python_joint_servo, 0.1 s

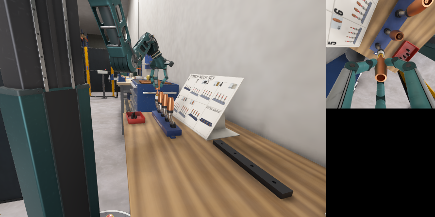R joints -95 24 99 -32 -97 -136, 96 454 195, 0 0 -100, -77 -64 0, 23, tips 0 -18 152, 17 10 151, -18 11 152. Torso joints 813. Base. Camera 415 -341 283, -32 91 -26, 94 34 4
arm.servo_j([-1.662, 0.422, 1.733, -0.559, -1.686, -2.377])
arm.gripper.move(0.023)
arm.move_thumb(0.000, -0.018, 0.152)
arm.move_index(0.017, 0.010, 0.151)
arm.move_middle(-0.018, 0.011, 0.152)
torso.move(0.813)
base.move(0.000, 0.000, 0.000)

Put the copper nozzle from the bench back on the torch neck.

arm.servo_j([-1.659, 0.406, 1.702, -0.555, -1.645, -2.355])
arm.gripper.move(0.008)
arm.move_thumb(0.000, 0.010, 0.135)
arm.move_index(-0.017, -0.009, 0.126)
arm.move_middle(0.016, -0.009, 0.125)
